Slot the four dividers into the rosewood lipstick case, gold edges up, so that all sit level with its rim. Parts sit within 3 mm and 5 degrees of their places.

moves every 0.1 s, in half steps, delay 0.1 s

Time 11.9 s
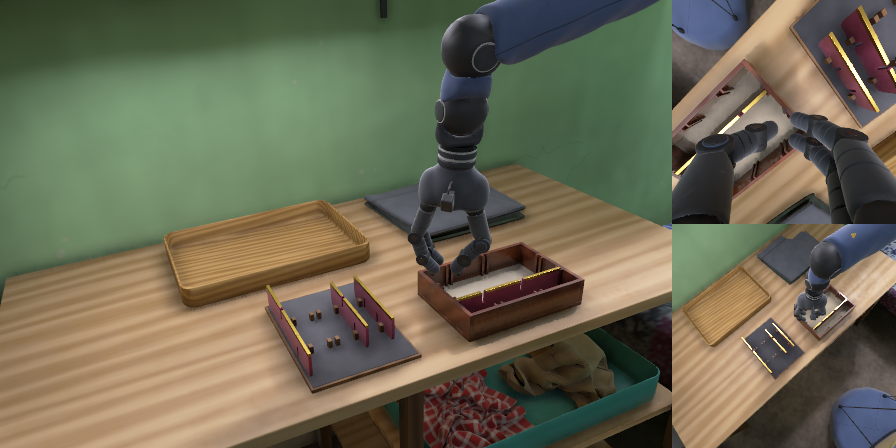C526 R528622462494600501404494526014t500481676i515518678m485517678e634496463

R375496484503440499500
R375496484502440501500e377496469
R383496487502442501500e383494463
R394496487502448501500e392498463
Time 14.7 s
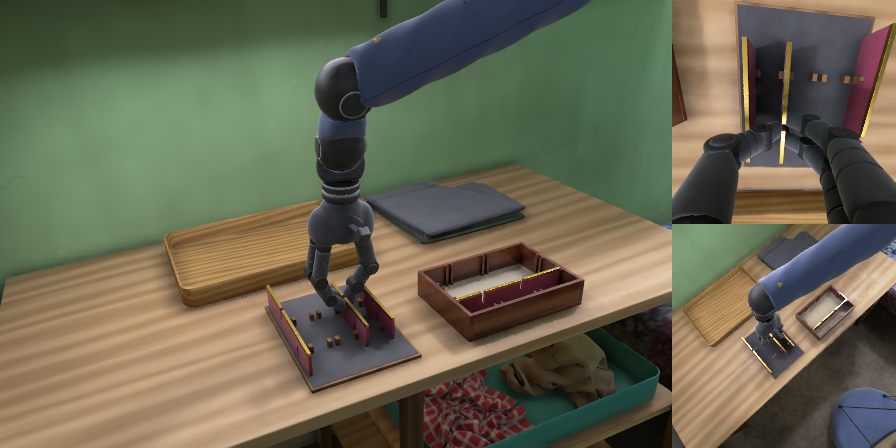C526 R490633458495600497408494462000t500488676i515509678m485509678e594501452

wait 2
R501488498
R501476498e498484495
R501458498
R499444497
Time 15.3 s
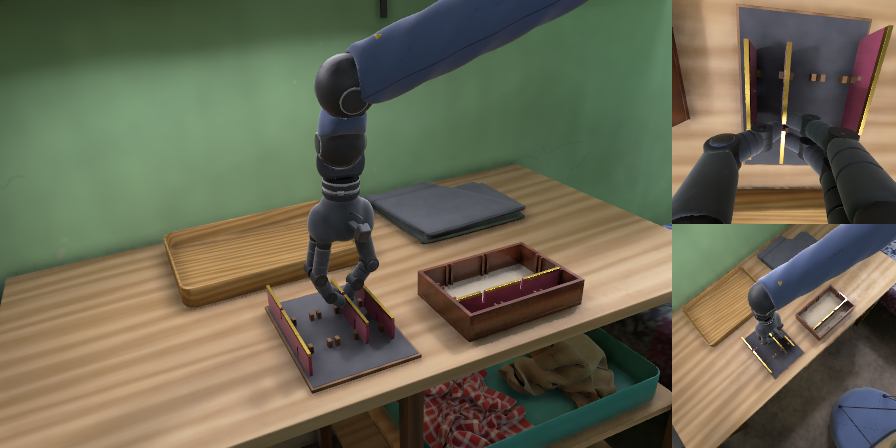C526 R490629458495600497408494462000t500488676i515509678m485509678e595497451

R501440498
R507444498
R525462501
R548478508e542482512
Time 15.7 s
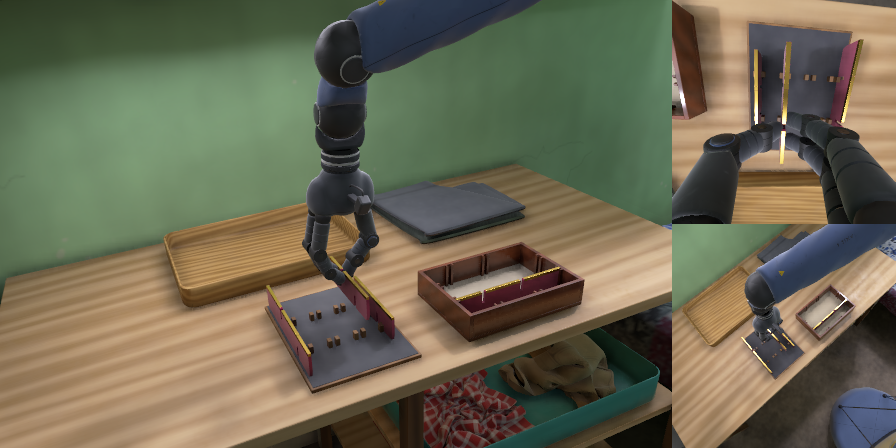C526 R492617458495600498408494462000t500488676i515509678m485509678e599490451

R579490513e567480520
R600496517
R611498519
R615498519e600494524
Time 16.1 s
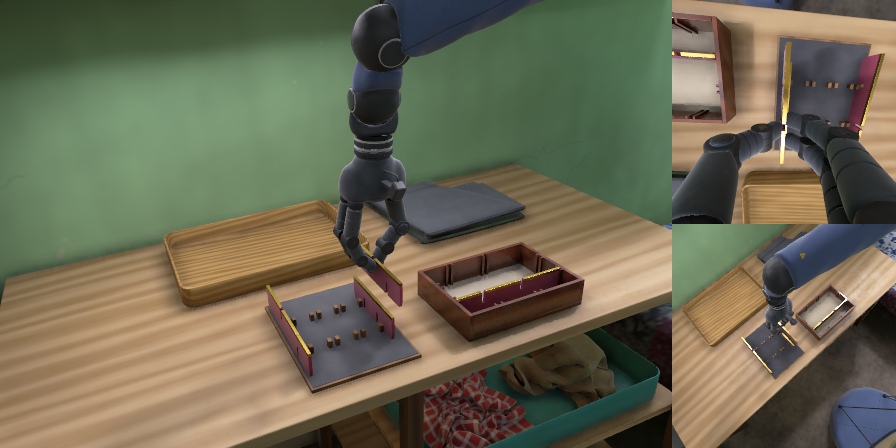C526 R509616462495600498408494462000t500488676i515509678m485509678e618486457

R615500519501500498500e600490518
R611504517e596494514
R597510514e584502511
R579512513e565506508
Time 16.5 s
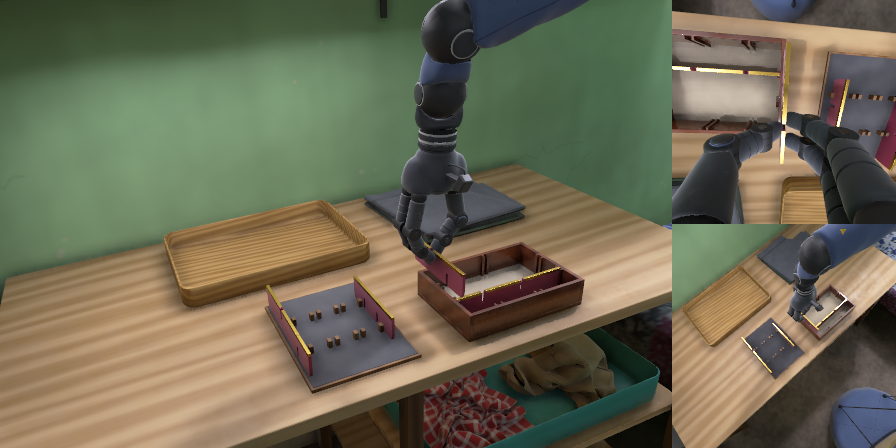C526 R534617466495600498408494462000t500488676i515509678m485509678e640484460

R548510508e541506505
R525504503
hold
R501498498
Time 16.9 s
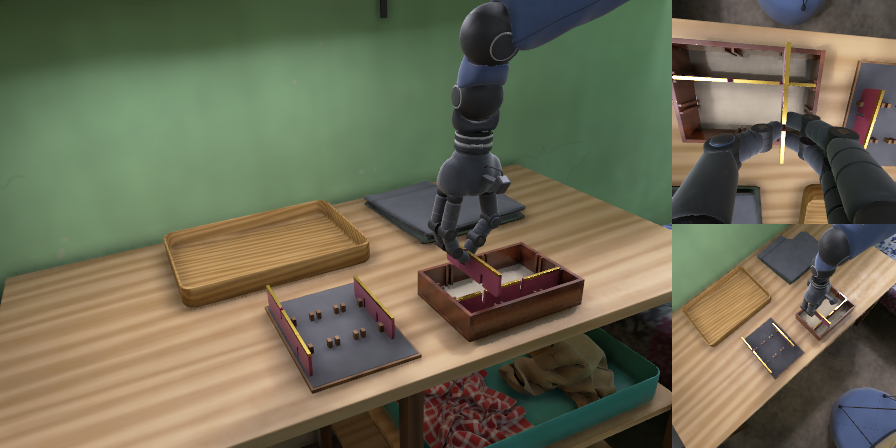C526 R544619468495600498408495462000t500488676i515509678m485509678e646485460

hold
hold
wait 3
R497496497
hold
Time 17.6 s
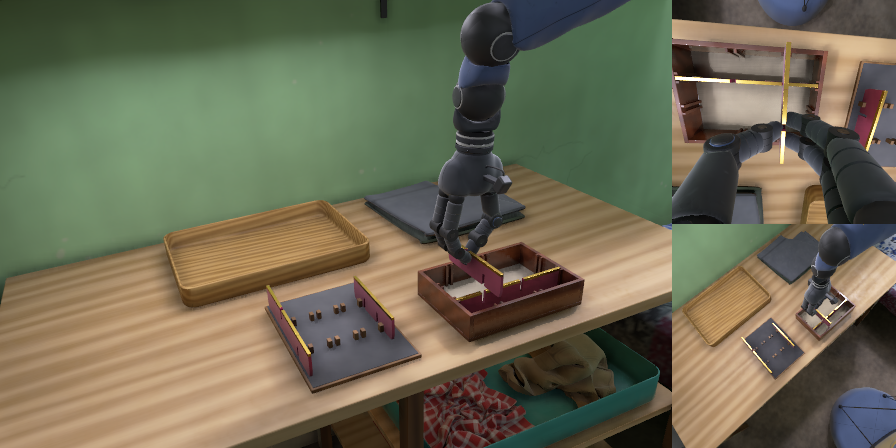C526 R544619468495600498408495462000t500488676i515509678m485509678e646485460

hold
hold
R499500497506500502500
R498502495509502505500
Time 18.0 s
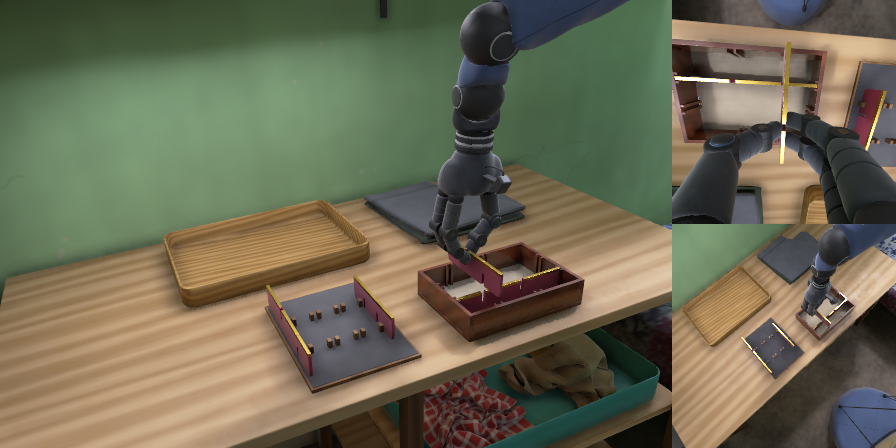C526 R544619468495600499408495462000t500488676i515509678m485509678e646485460

R498504493510502506500
R500508496511500504500
R500512496
R500514496
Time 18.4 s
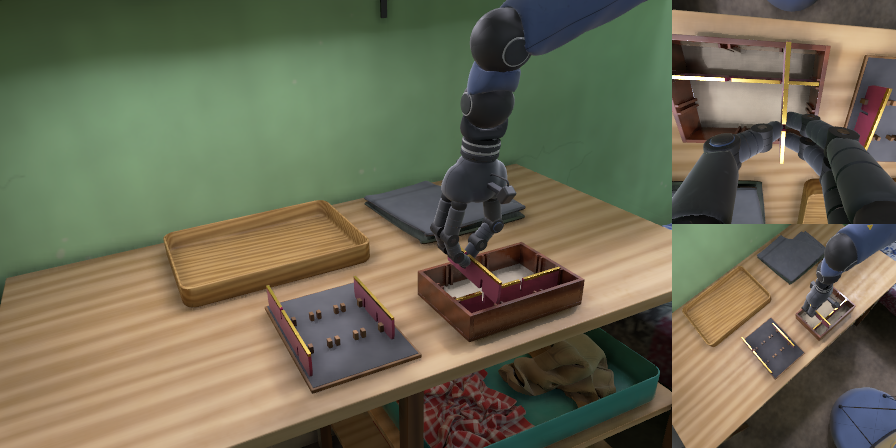C526 R544621468491599506408494462000t500488676i515509678m485509678e648486461

R499512497498500499500
R499510497494500498500
R499510497489500496500
R497510501489500496500
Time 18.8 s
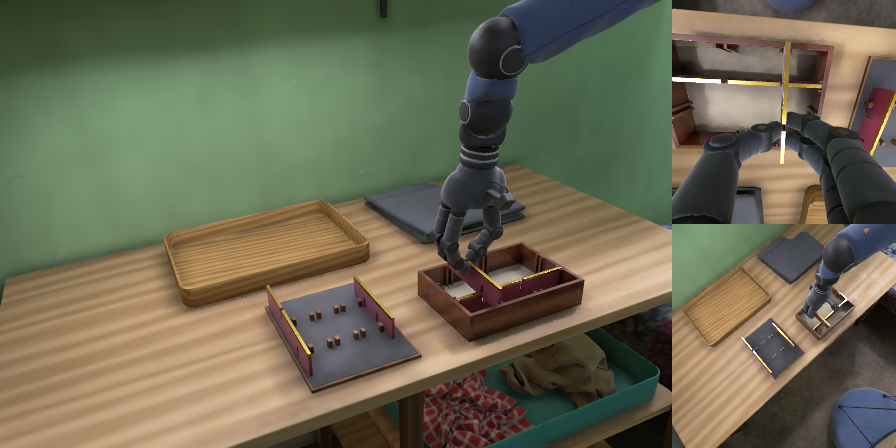C526 R544624468493600501408494462000t500488676i515509678m485509678e647488462

R497508503493500497500
R497508503496500499500e489508502
R497514503498500499500
R498522499
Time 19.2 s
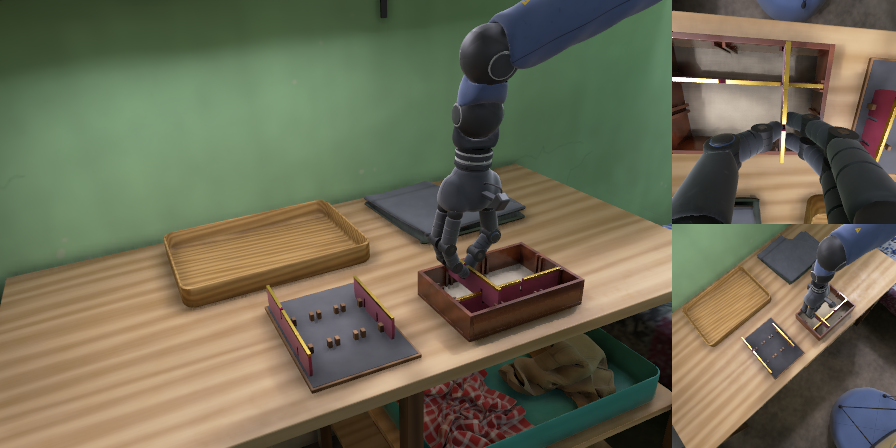C526 R544627469495600497408494462000t500488676i515509678m485509678e645490462

R499526497
R499522497t500513494i500488495m500489495
R499514497t500505498i500496498m500496498
R500508496t500499500i500501500m500501500
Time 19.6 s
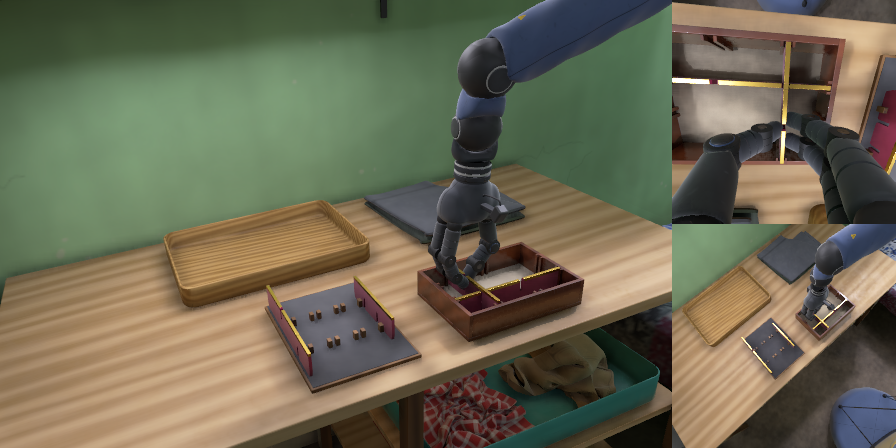C526 R544633469495600497408494462000t500487676i515510678m485510678e644494463

Rt500498500i500502500m500502500
Rt500497500i500503500m500503500
Rt500496500i500504500m500504500
Rt500495500i500507500m500506500
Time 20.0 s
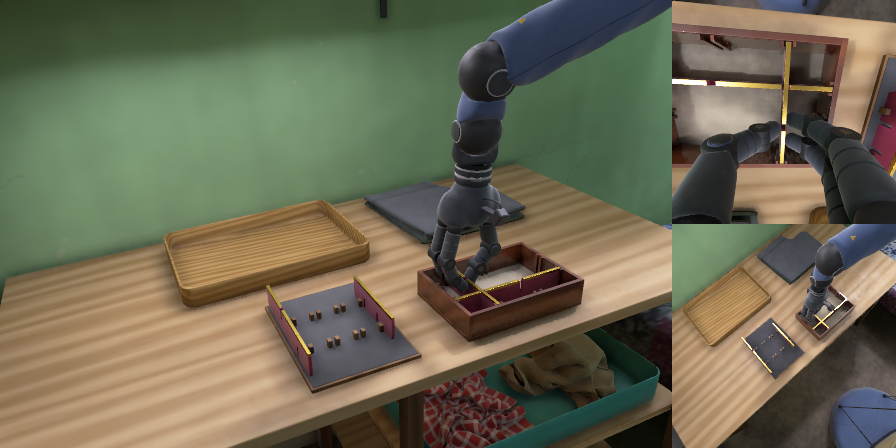C526 R544633468495600497408494462008t500483676i515513678m485514678e644494463

Rt500497500i500505500
Rm500503500
R499488497
R499478497
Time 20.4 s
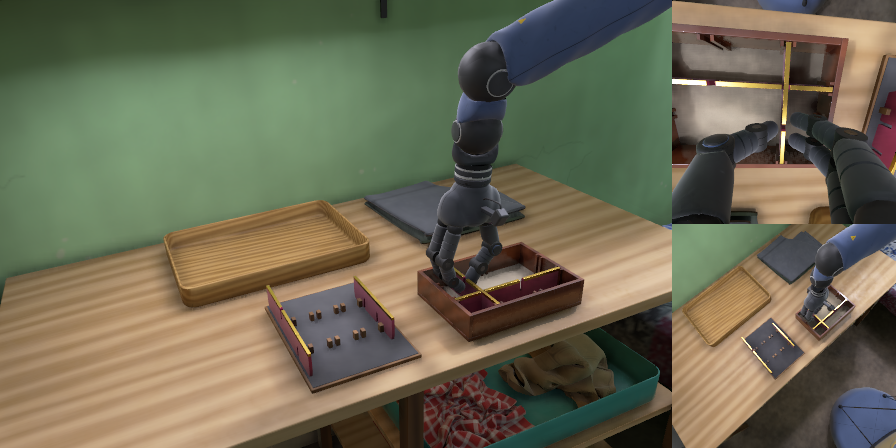C526 R544632468494600497408494462014t500481676i515517678m485517678e644494463

R497462497
R495452496e499472491
R482458497e482476491
R462472494e465492495
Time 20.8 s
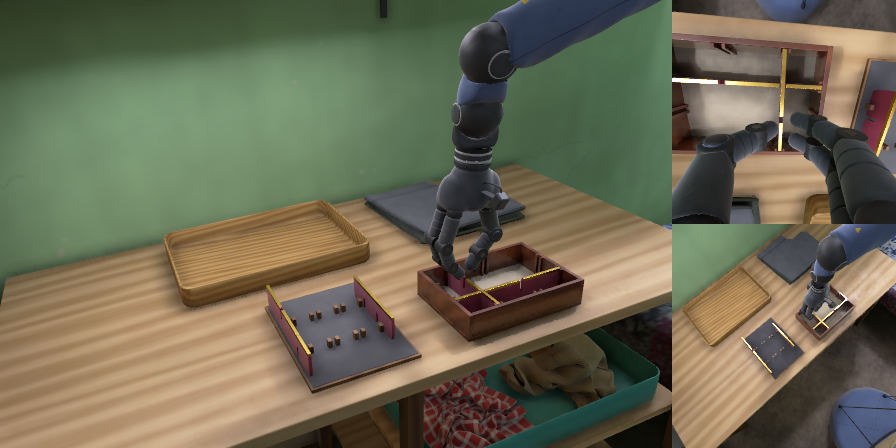C526 R541623468494600497408494462014t500481676i515517678m485517678e644488461

R432486488e435506496
R404494486e410510493
R387498482e393516488
R383498480e393518484
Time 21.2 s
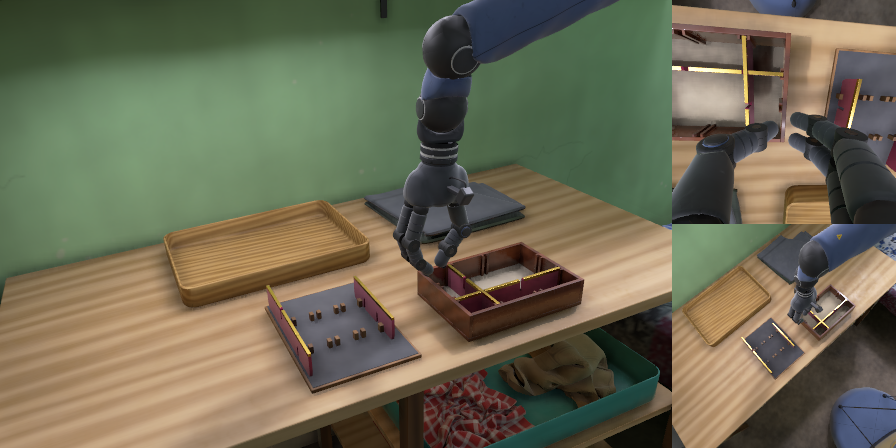C526 R523622466495600497408494462014t500481676i515517678m485517678e626489459

R382496482e392520480
R382496482502500501500e392520475
R381496482e389524470
R381496482e390524464
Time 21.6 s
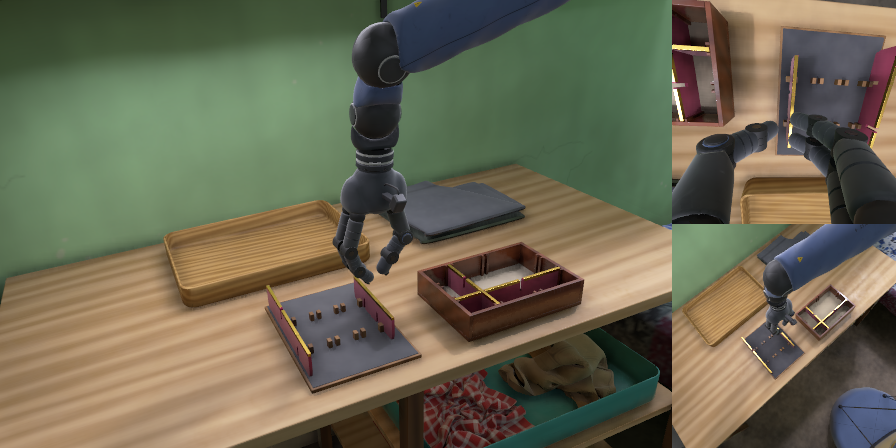C526 R497622462496600497408495462014t500481676i515517678m485517678e602493453

R382498482e390526457
R385498481e392526452
R391498481
R403496484504500501500
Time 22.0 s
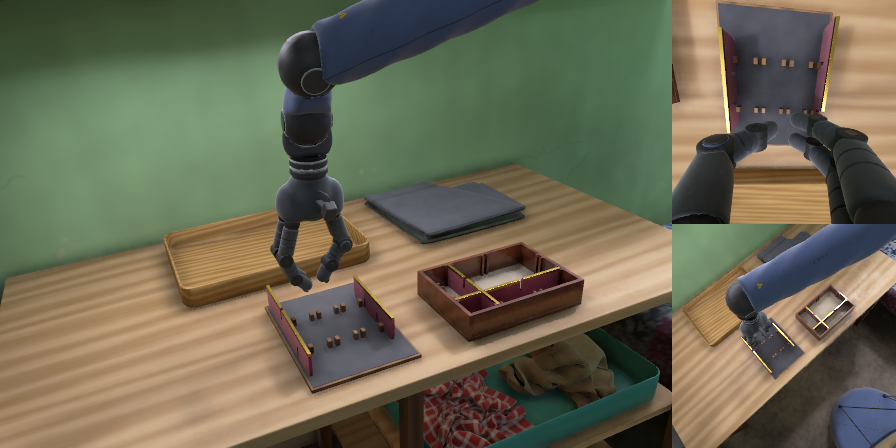C526 R472622458496600497408495462014t500481676i515517678m485517678e578498443

R433496491
R460498493
R484498498
hold
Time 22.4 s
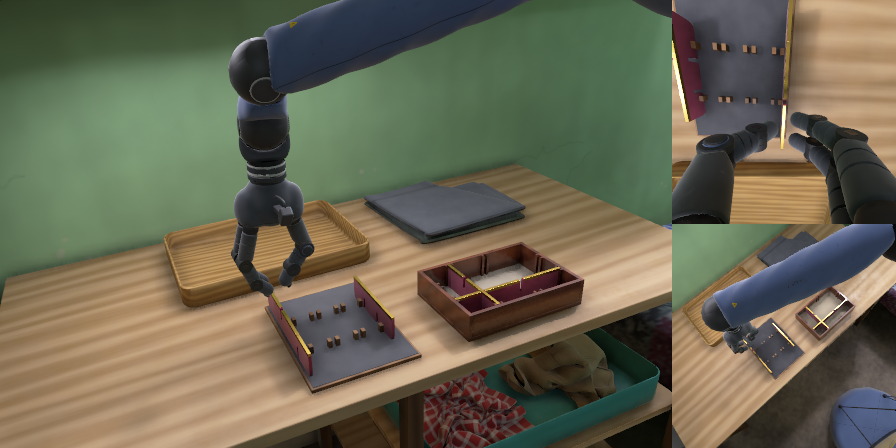C526 R461622457496600498408495462014t500481676i515517678m485517678e568501436

R503496499
hold
hold
hold
hold
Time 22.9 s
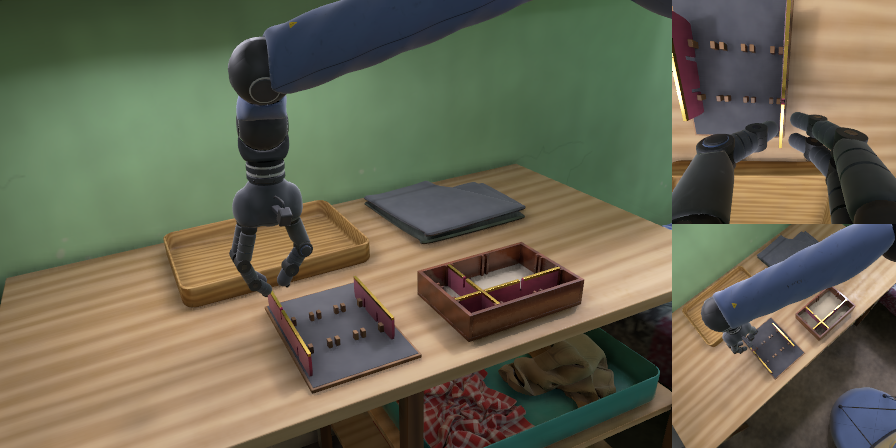C526 R461622457495600498408495462014t500481676i515517678m485517678e569500437

R505498498
hold
hold
hold
R501502498
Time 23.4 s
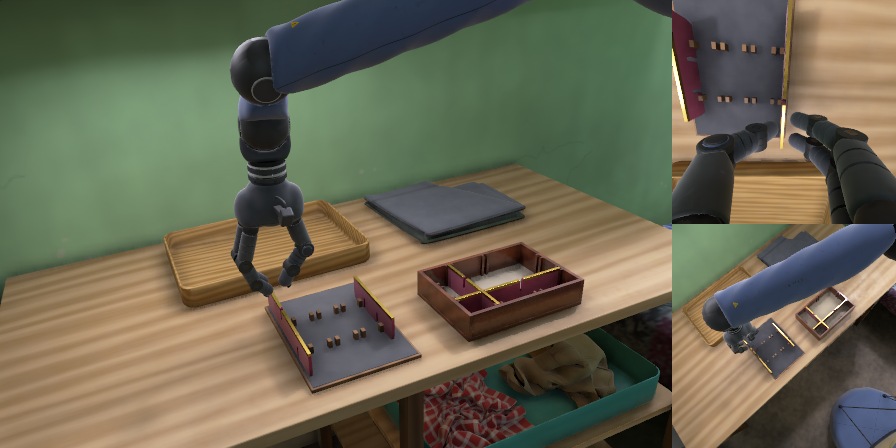C526 R462622457495600498408495462014t500481676i515517678m485517678e569500437

R501510498
R501520498
R501528498
R501530498
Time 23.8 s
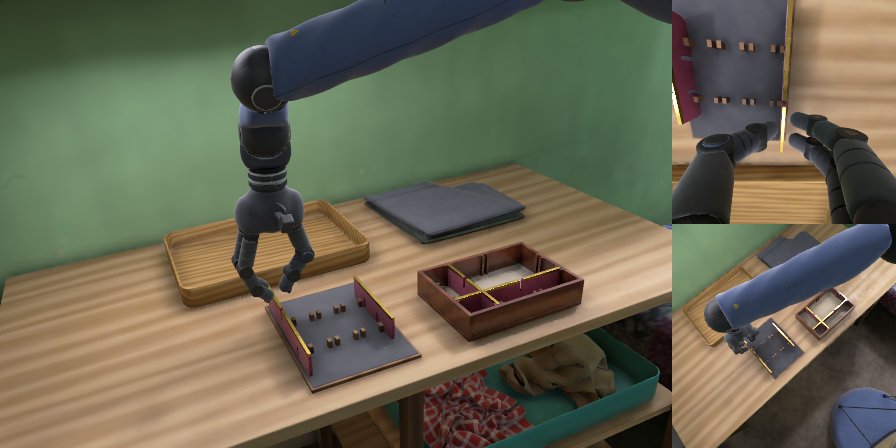C526 R462627457495600498408495462014t500481676i515517678m485517678e569504437

R503530499500500500500t500504500i500495500m500496500e495524502
R503522499t500505500i500494500m500495500e494516500
R503514499
R501504498t500505500i500494499m500495500
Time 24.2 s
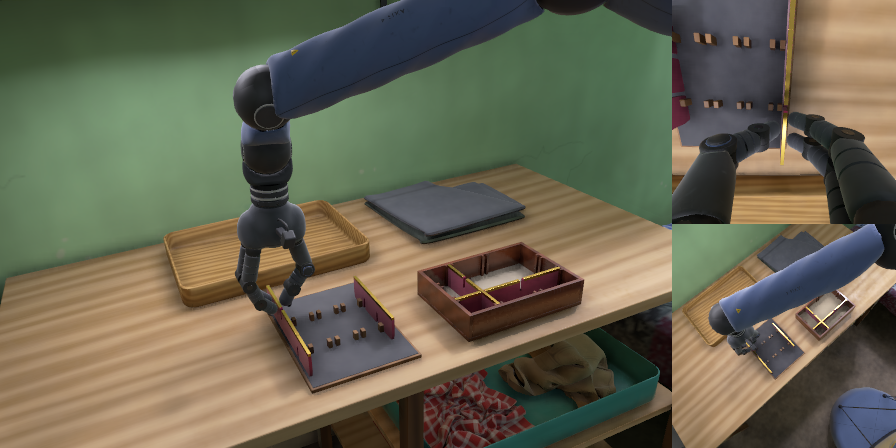C526 R462632457495600498408495462005t500485676i515513679m485513678e568507438

Rt500505500i500494499m500495500
Rt500499500i500499500m500495500
Rt500503499i500497499m500497499
Rt500511495i500492496m500493496
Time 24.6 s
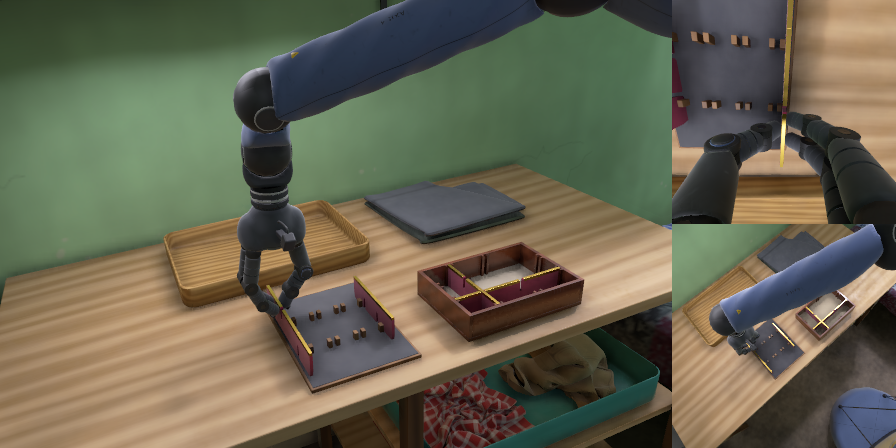C526 R462632457495600498408495462003t500485677i515511679m485510679e568507438

R501488498t500519491i500486493m500489494
R501474498t500520490i500485493m500487494
R503456499
R503442497
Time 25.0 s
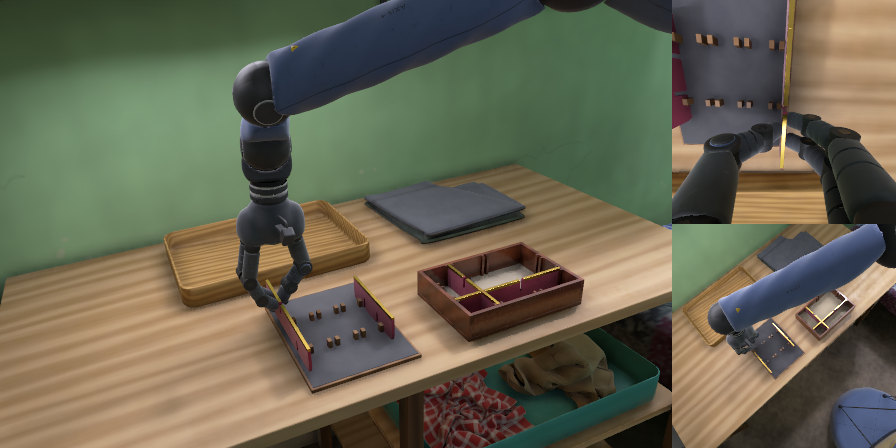C526 R462626457495600498408495462000t500488676i515510678m485510678e569504438

R505438498
R509442499498504499500
R531462503498514499500e529478513
R557480509500522500500e554484532
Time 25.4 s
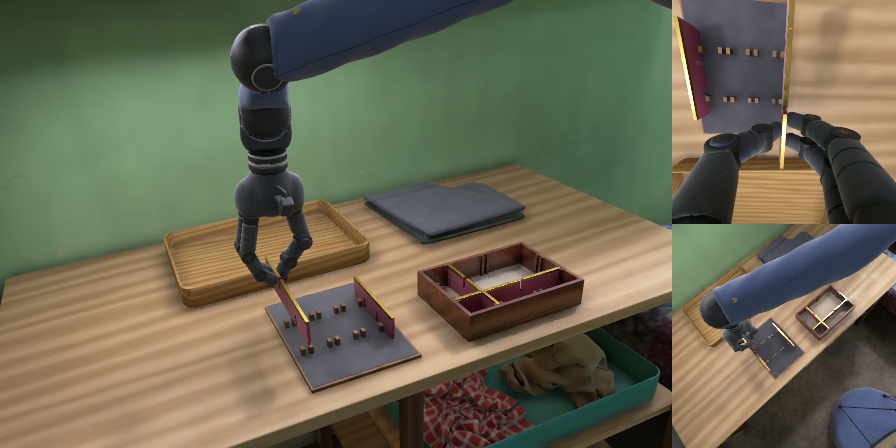C526 R465616457495600498406495467000t500488676i515510678m485510678e573497439

R586490516500534500500e583496551
R606496520500544500500e604500559
R617498520497546501500e612506560
R618498518498548499500e610510553
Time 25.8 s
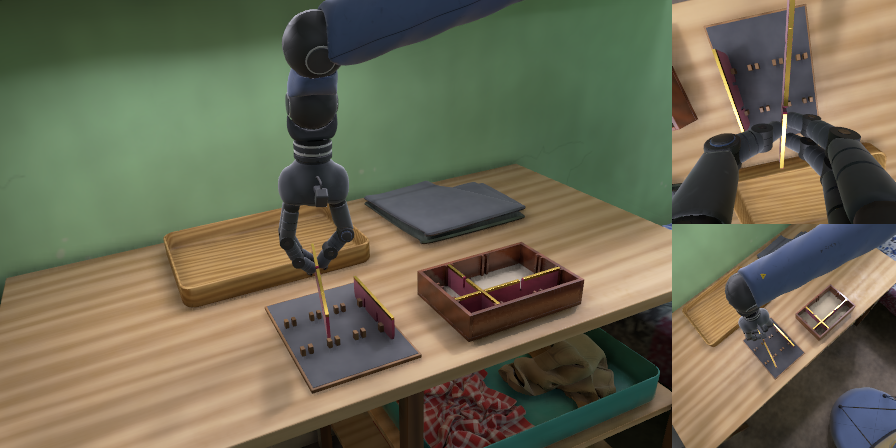C526 R486616461494600500400494496000t500488676i515510678m485510678e595495451

R619498520498548499500e609510546
R617498520498548499500e607510539
R617498520498548499500e607510533
R615498519499548497500e603512527
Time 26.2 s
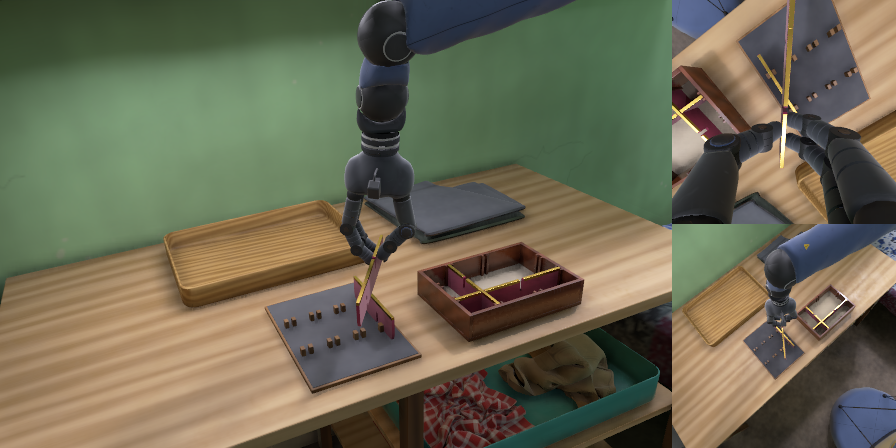C526 R512616466494600502406494533000t500488676i515510678m485510678e621496460

R615498519499548497500e605510522
R615500519498548499500e605512517
R615500519498550499500e609510512
R615500519499550497500e598488502
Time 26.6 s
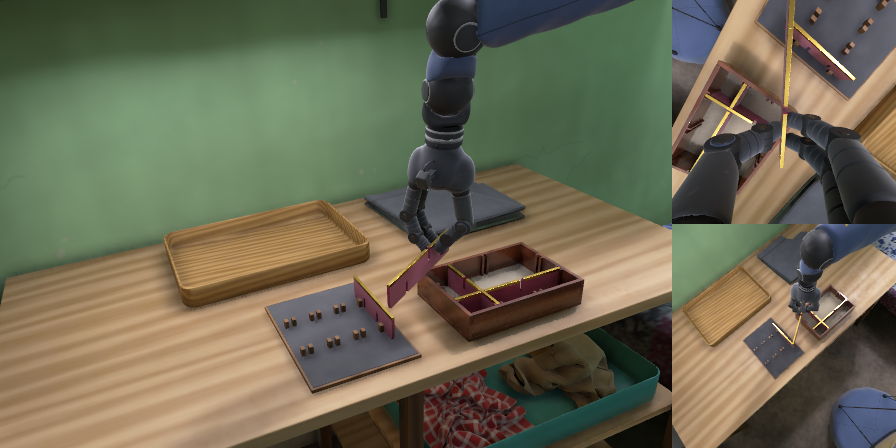C526 R541616472495600503428494569000t500488676i515510678m485510678e646497464

R615500519499548497500e593474493
R611502519501546498500e593488493
R600506518501542498500e589510496
R583512513498534499500e574518497
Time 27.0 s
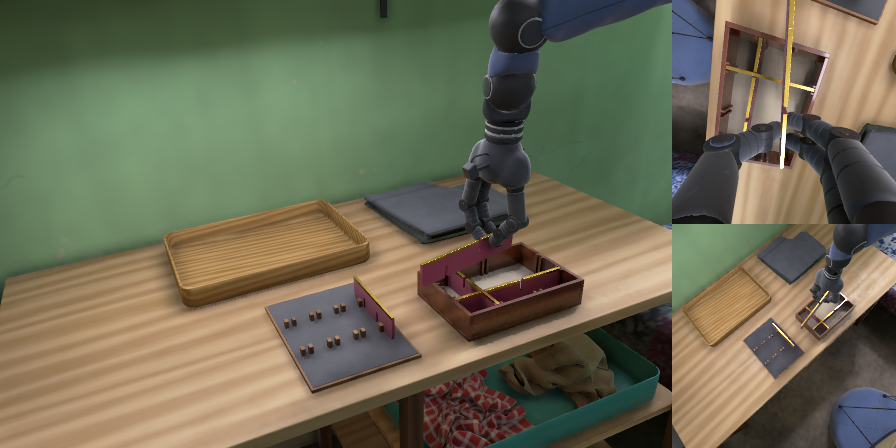C526 R562617476497600505451494587000t500488676i515510678m485510678e667495463

R553510508498522499500
R525504503501512498500
R506500500
hold
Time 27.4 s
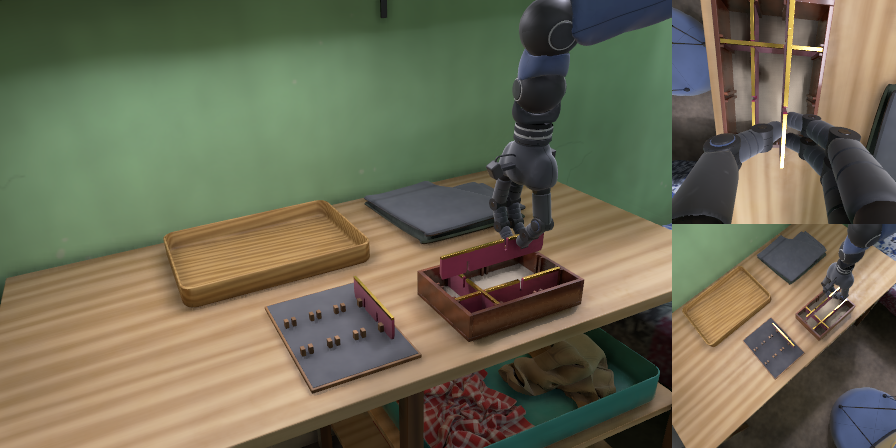C526 R570619478498600505462494592000t500488676i515510678m485510678e673496463

hold
hold
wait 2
R497496497
R495496496
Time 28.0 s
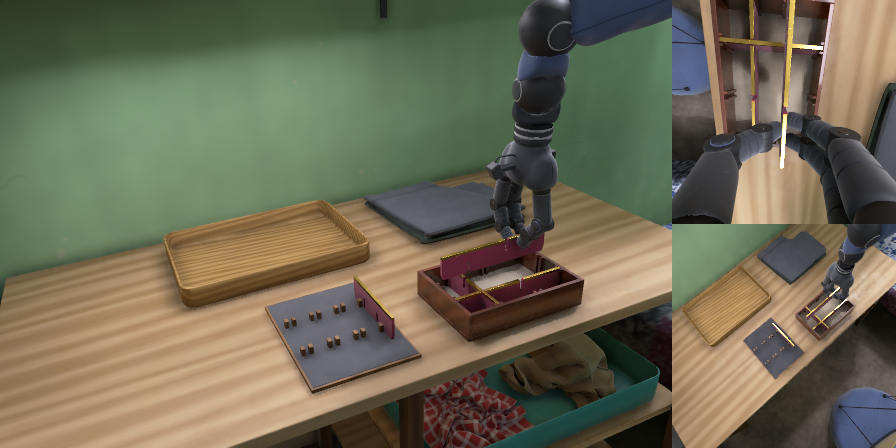C526 R570619478498600505462494592000t500488676i515510678m485510678e673496462

hold
hold
hold
R497498497501500498500
R495500496503500497500
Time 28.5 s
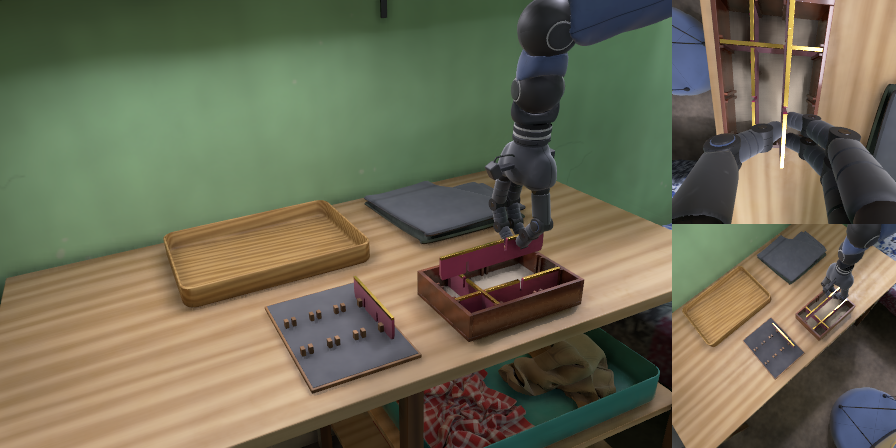C526 R570619477498600505461495592000t500488676i515510678m485510678e672496463

R494504498504500495500
R496508499505500493500
R499512497
R499512497
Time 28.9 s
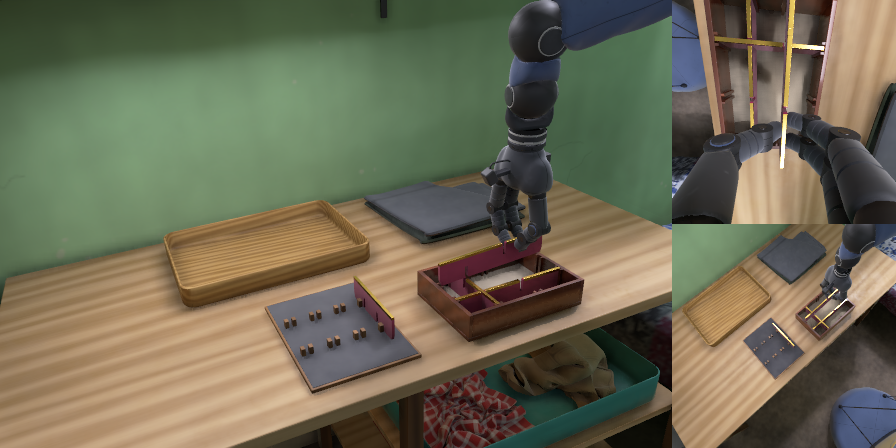C526 R569621477502600508461493592000t500488676i515510678m485510678e668496463

R499512497499500502500
R497510497499500504500
R499510497497500507500
R501510498496500509500
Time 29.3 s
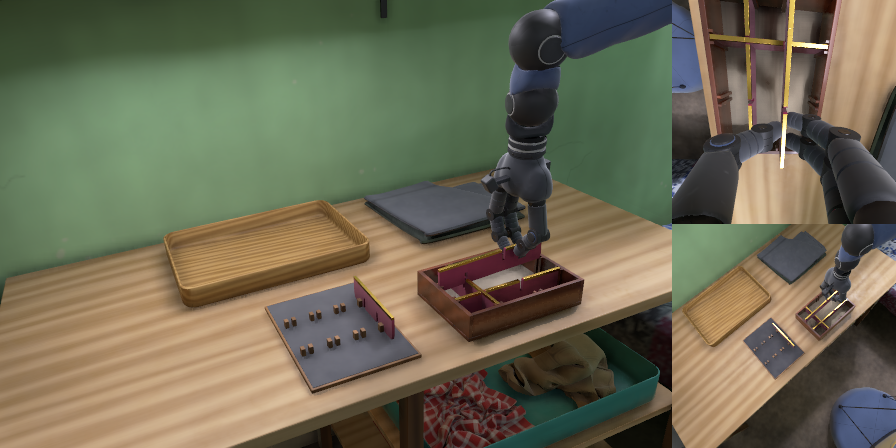C526 R569624477498600506462494592000t500488676i515510678m485510678e670499464

R503510499
R503508499
R501514498499500502500e504510501
R499520497
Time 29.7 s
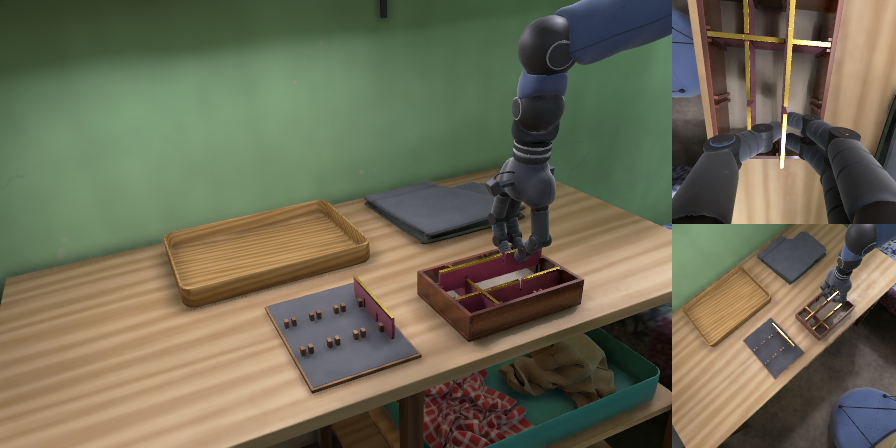C526 R570627477496600505462494592000t500488676i515510678m485510678e673502464

R499522497
R499522497t500513494i500489495m500490496
R497518497t500504499i500496499m500496499
R497514497t500499500i500501500m500501500
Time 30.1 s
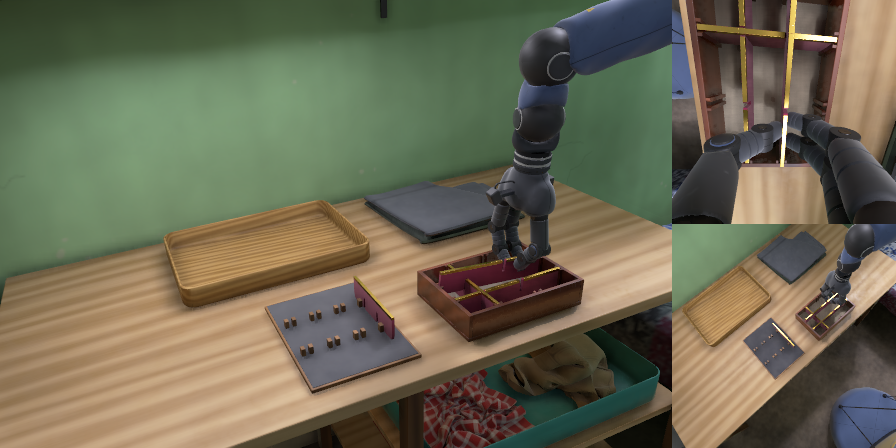C526 R570631477496600505462494592000t500488676i515511678m485511678e673504465

R497510497t500497500i500502500m500502500
Rt500497500i500503500m500503500
Rt500496500i500504500m500504500
Rt500495500i500505500m500505500
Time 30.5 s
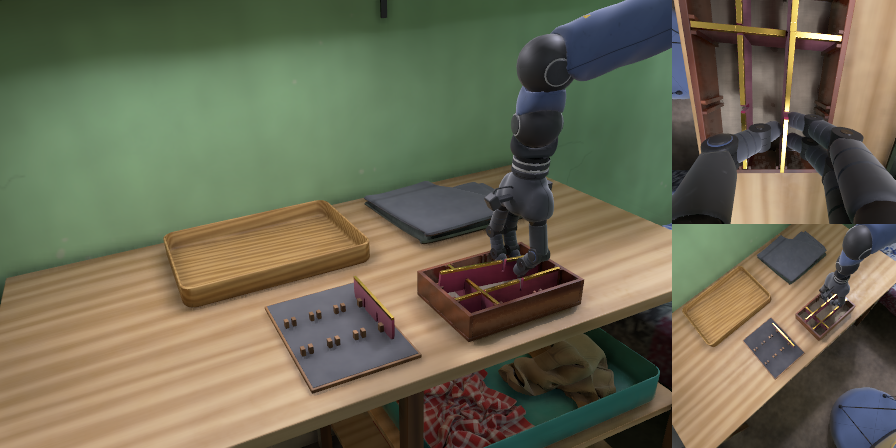C526 R570633477496600505462494592006t500485676i515513678m485514678e673505465

Rt500497500
hold
R499494497
R499486497
